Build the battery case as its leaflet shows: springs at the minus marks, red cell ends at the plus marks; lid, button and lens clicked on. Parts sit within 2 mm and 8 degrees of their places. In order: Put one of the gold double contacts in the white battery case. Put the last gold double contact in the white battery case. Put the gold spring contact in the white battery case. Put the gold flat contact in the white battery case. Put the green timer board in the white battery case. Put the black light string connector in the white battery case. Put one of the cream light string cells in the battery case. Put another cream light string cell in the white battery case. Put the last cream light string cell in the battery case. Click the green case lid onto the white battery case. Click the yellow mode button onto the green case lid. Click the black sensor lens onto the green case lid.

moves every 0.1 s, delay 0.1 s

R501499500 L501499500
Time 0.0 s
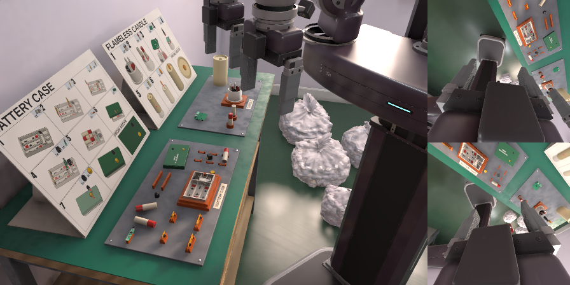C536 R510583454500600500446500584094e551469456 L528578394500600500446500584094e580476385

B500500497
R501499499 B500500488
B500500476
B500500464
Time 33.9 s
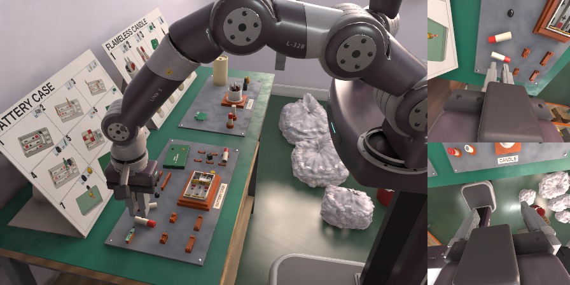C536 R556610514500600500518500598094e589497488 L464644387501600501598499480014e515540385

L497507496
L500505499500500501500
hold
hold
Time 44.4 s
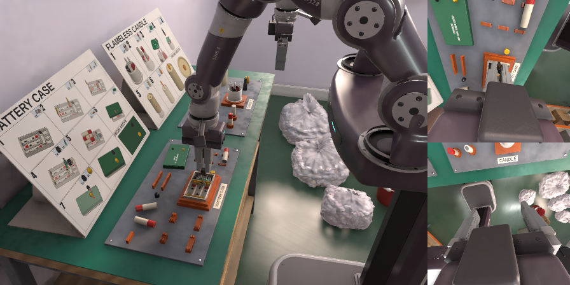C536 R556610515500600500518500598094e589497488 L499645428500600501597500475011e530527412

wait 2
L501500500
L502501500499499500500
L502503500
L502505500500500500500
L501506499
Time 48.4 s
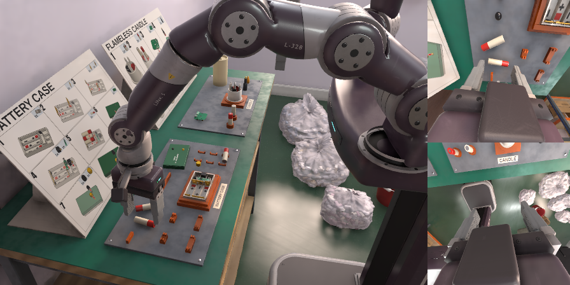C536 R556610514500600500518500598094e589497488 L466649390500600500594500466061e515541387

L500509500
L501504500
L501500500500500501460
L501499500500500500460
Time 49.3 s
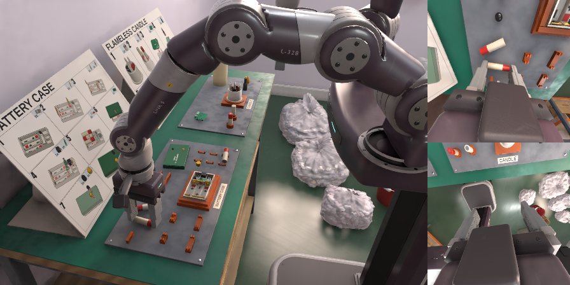C536 R556610514500600500518500598094e589497488 L466652390500600500594500466048e514543387

L503478503500490500500
L508474506500480499500
L514478511500470498500
L519486514500463497500
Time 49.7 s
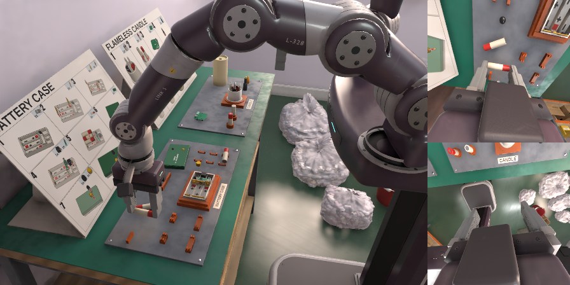C536 R556610514500600500518500598094e589497488 L467645392500600500598500480048e516537388

L522493516500460496500
L523497518501459496500
L523499520502460497500
L523499520502459497500
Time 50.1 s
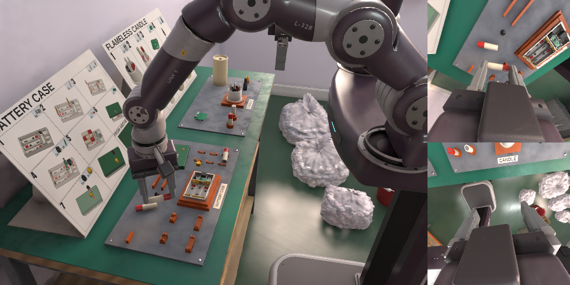C536 R556610515500600500518500598094e589497488 L476641398504600501594496535048e520532391

L522499520502459498500
L521499520502460498500
L522500520503461498500
L521500519503464498500
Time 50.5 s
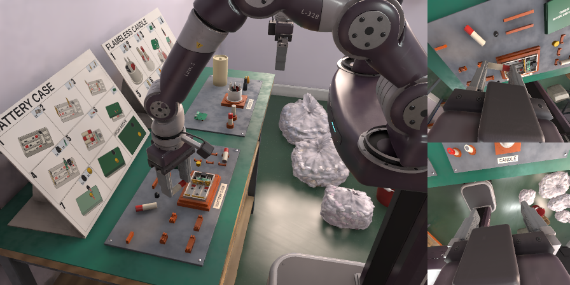C536 R556610515500600500518500598094e589497488 L485641407504600506558492581048e523528395

L517503515502476499500
L512507510501488500500
L507508505501496500500
L503507502
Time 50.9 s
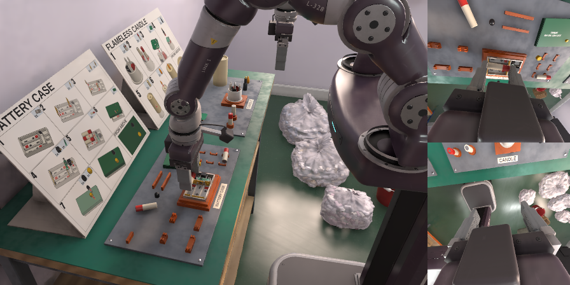C536 R556610515500600500518500598094e589497488 L491643414502599510525490596048e526526398

hold
L500500500500500500500
hold
hold
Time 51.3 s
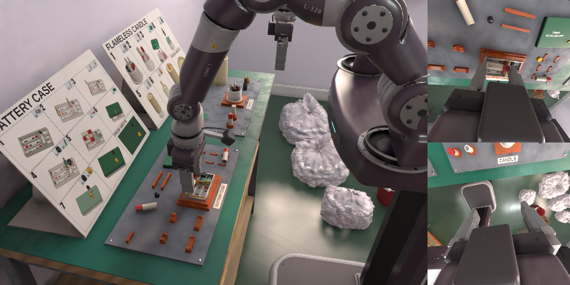C536 R556610515500600500518500598094e589497488 L492645414503599511524489596048e525528399

L501500499
L500502499
L500503500500501500500
L500504500
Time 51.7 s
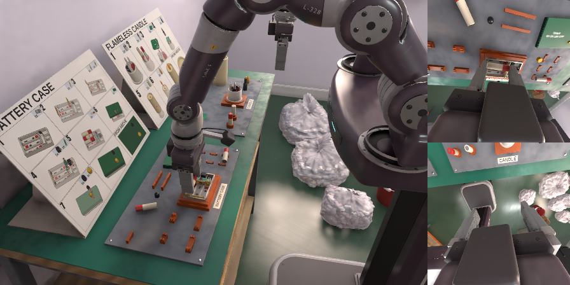C536 R556610515500600500518500598094e589497488 L492645414503599511525489596048e525529399

L500504500
L499503499
L499501498
L500501498497500501500
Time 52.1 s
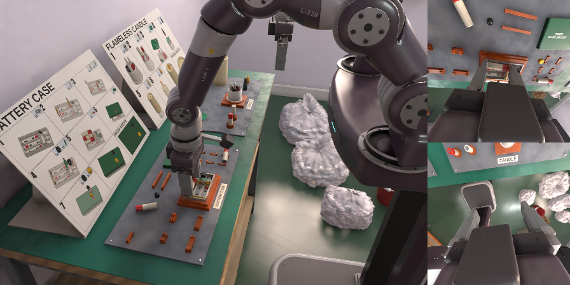C536 R556610515500600500518500598094e589497488 L491647414503599511525489596048e524530399

L501502499494500502500
L501502500493500502500
L501502500493500502500
hold
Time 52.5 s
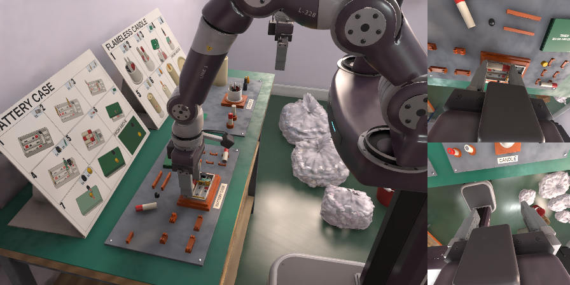C536 R556610515500600500518500598094e589497488 L491648414501600503525497597048e524530402

hold
hold
L501499499500500500514
L501499499500500500507
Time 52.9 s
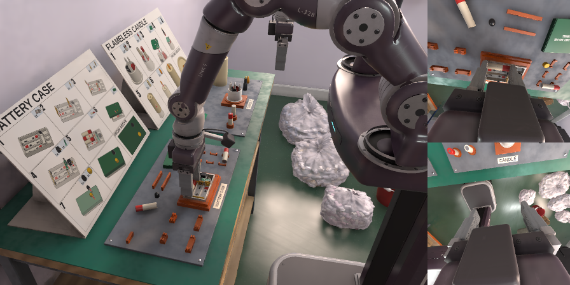C536 R556610515500600500518500598094e589497488 L491648414500600500525500597048e524531403

hold
hold
L500498499
L501495499
L498491498500503500506
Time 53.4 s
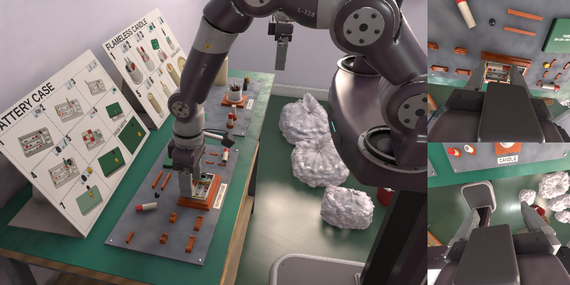C536 R556610515500600500518500598094e589497488 L491648414500600500525500597055e524530403

L492488496500508500500
L483489492500517500500
L475493488500529500500
L470497485500538500500
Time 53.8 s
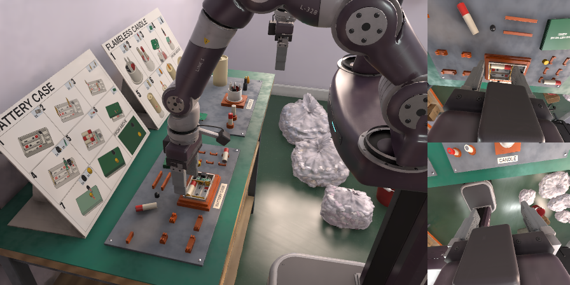C536 R556610515500600500518500598094e589497488 L487644412500600500537500593061e524529401

L468498484500541501500
L469498484500541501500
L471499485500540501500
L475501487500533501500
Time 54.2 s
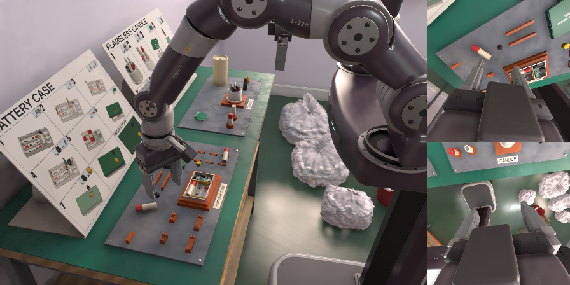C536 R556610515500600500518500598094e589497488 L474643406501600500581499558061e519534396

L480504489500522501500
L486505493499512501500
L494506497
L499505499500501501500
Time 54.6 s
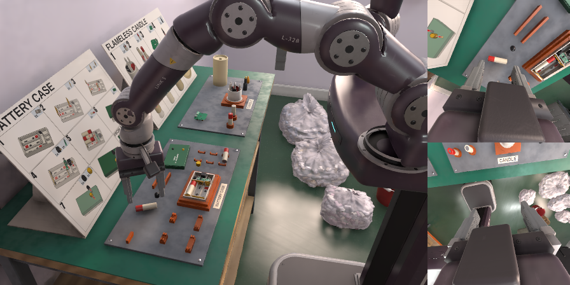C536 R556610514500600500518500598094e589497488 L465645402501600500596499527061e515540394

hold
hold
hold
L501505501
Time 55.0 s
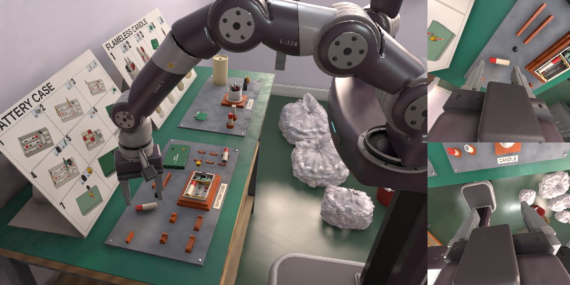C536 R556610515500600500518500598094e589497488 L465646401500600500597500526061e515541394

L502510501500501500500
L502512500
L501510500
L501507500
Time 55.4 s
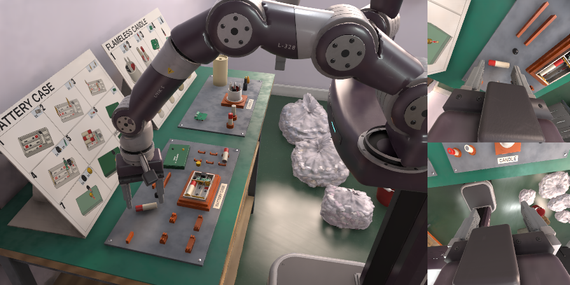C536 R556610515500600500518500598094e589497488 L465650402500600500597500525061e514544394

L501505500
L500502500
L500500500500500500460
L501499500500500500460
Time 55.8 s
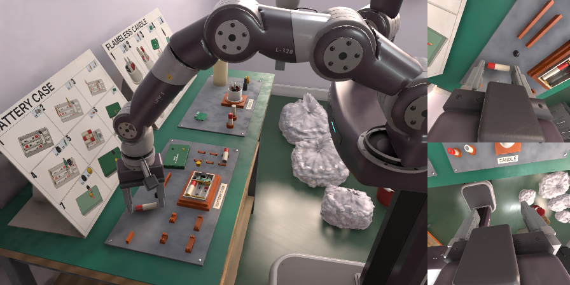C536 R556610515500600500518500598094e589497488 L465653402500600500597500525061e514546394

L501499500500500500460
L501499500500500500490
L500498500500500500490
L501493499500500500490
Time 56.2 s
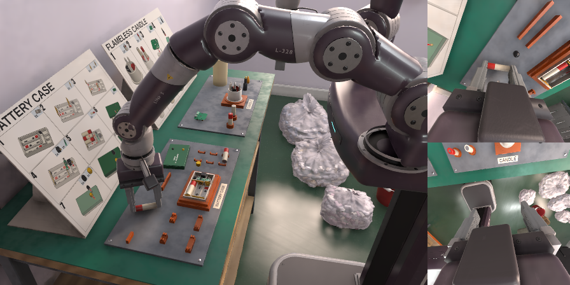C536 R556610515500600500518500598094e589497488 L465653402500600500597500525048e514546394

L501486499500499501500
L504478500500493501500
L509473502500486501500
L518476507499476502500
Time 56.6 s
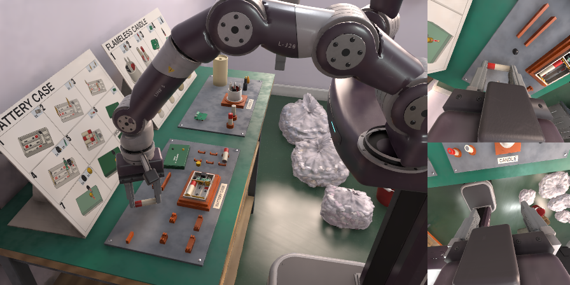C536 R556610514500600500518500598094e589497488 L466648402499600500596501529048e515541394

L528483511498468502500
L535492513498465502500
L536496513498464502500
L537499512497464502500
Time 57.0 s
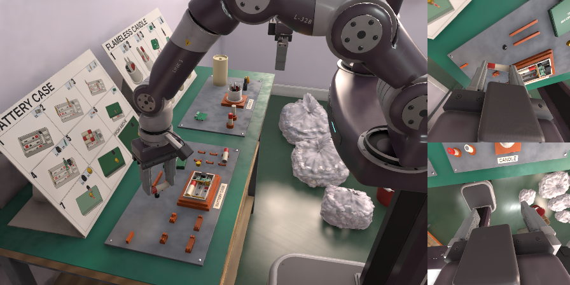C536 R556610515500600500518500598094e589497488 L475641406496600497576505565048e522530398

L536499511497466501500
L533500511498470501500
L528501510498476501500
L519505507499486500500
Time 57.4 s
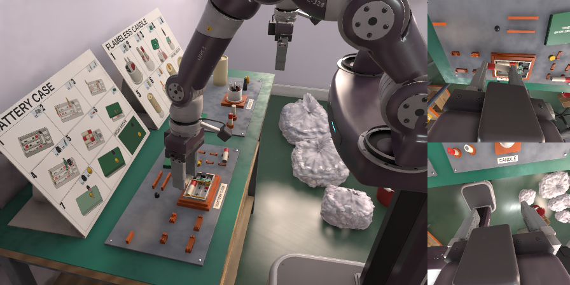C536 R556610515500600500518500598094e589497488 L490640411496600491537510592048e528525403

L511508503500494499500
L505508500
L502506500
L501503500
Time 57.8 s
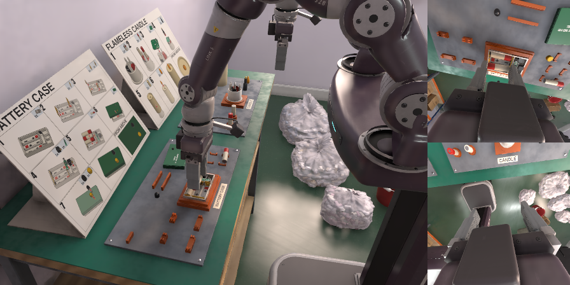C536 R556610515500600500518500598094e589497488 L495643413498599489524511596048e529526406

hold
hold
L501500499
L501502498500499501500
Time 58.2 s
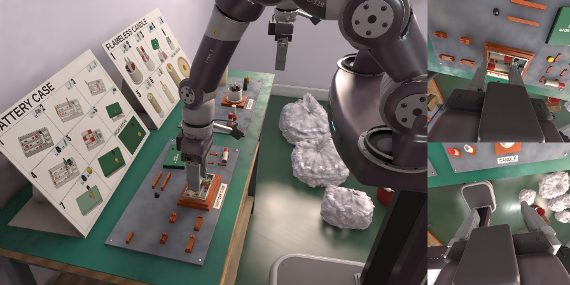C536 R556610515500600500518500598094e589497488 L495644413498599490524511596048e529527406

L501504498
L501505498
L500505499
L501504500
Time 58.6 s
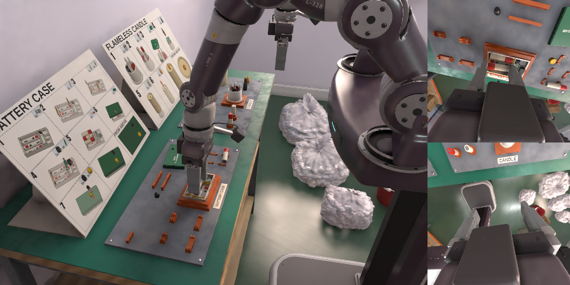C536 R556610515500600500518500598094e589497488 L495646413497599489524511597048e528528406

L501502501
L502501501502500499500
L501502501505500498500
L501502500507500498500
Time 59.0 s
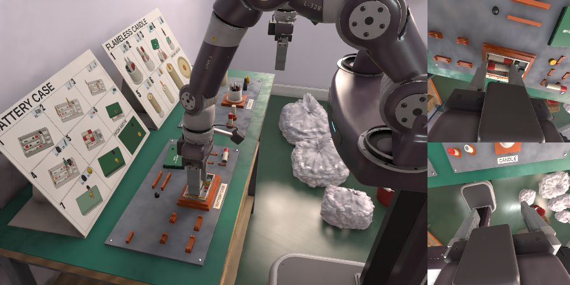C536 R556610515500600500518500598094e589497488 L495648413498600491524509597048e528529407

L500501499508500499500
Re500501500 L500501499505500499500e494498494
hold
hold
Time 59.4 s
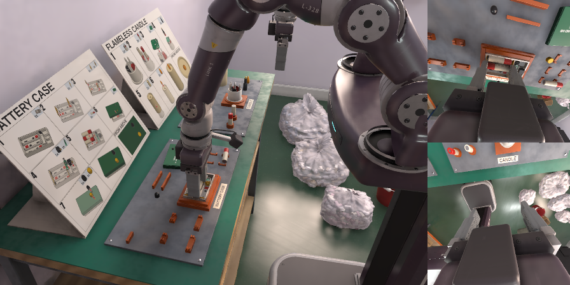C536 R556610514500600500518500598094e589497488 L495648413500600500524500597048e526529403

hold
L501499500500500500515
L501499500500500500507
hold
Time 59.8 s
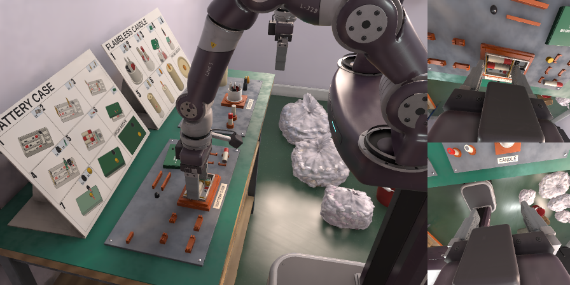C536 R556610515500600500518500598094e589497488 L495648413500600500524500597063e525529403

hold
hold
hold
hold
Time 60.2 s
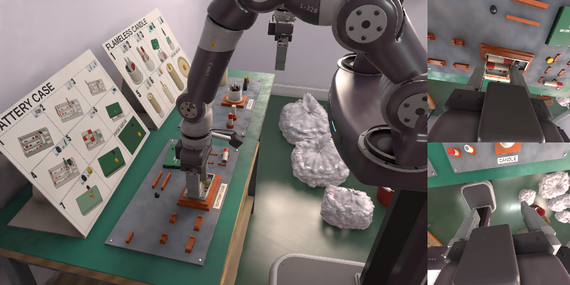C536 R556610515500600500518500598094e589497488 L495648414500600500524500597055e525529404

L501497499
L501494499500500500506
L503491504
L506489510501499500500
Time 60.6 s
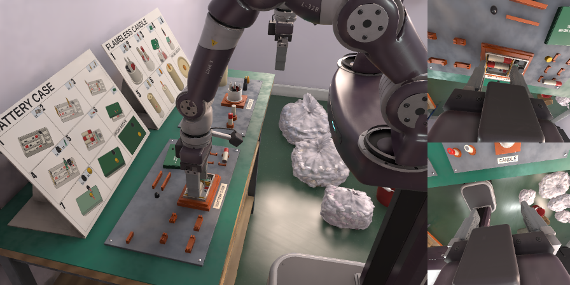C536 R556610515500600500518500598094e589497488 L495647414500600500524500597061e526528403

L512490522501498500500
L517493534501497500500
L522497543501496500500
L525498546501495500500
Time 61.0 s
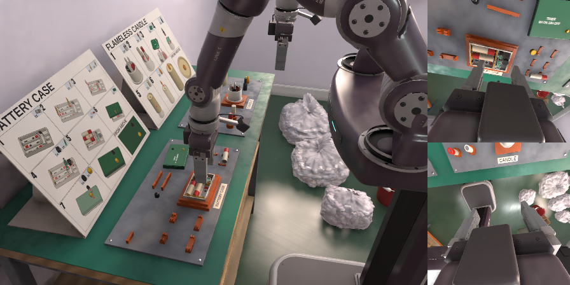C536 R556610515500600500518500598094e589497488 L500644424500600501520499598061e530525408

L524499544502495499500
L522499540502496499500
L518499534502497500500
L514500530502497500500
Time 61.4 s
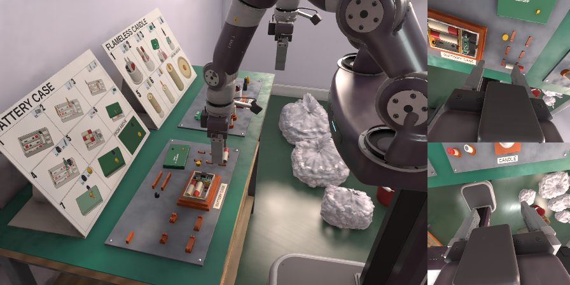C536 R556610515500600500518500598094e589497488 L510643442500600502514498599061e536525420

L510504523
L507507516
L503507508
L501506502
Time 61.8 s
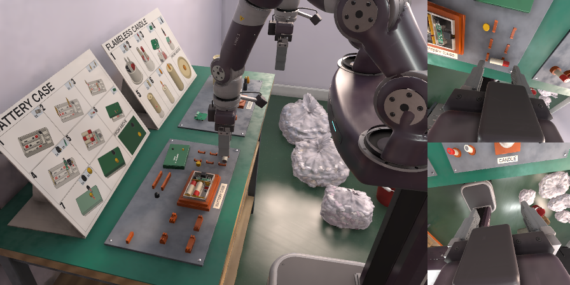C536 R556610515500600500518500598094e589497488 L513646451500600503512497599061e539528426

L501503500
hold
hold
hold
hold
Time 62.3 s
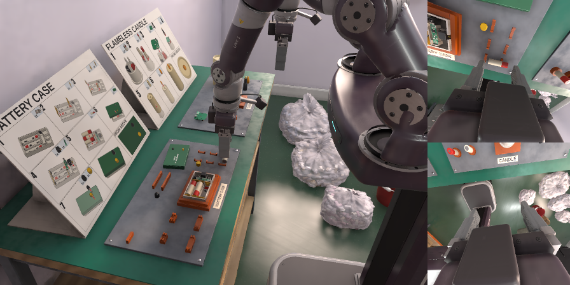C536 R556610515500600500518500598094e589497488 L513647452500600503512497599061e539529427

hold
hold
L501499498
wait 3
L500506499503500500500
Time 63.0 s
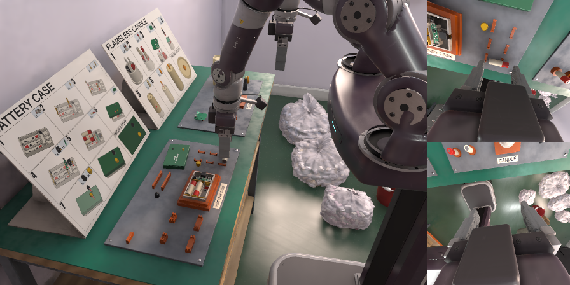C536 R556610515500600500518500598094e589497488 L513647452500600503512497599061e539529427

L501513500505500499500
L501513500
L501508499
L501503499
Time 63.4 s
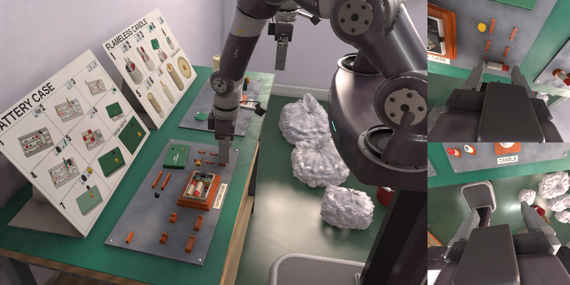C536 R556610515500600500518500598094e589497488 L513652452501600507512493599061e537532427

hold
hold
L501499499500500500460
L501499499500500500460
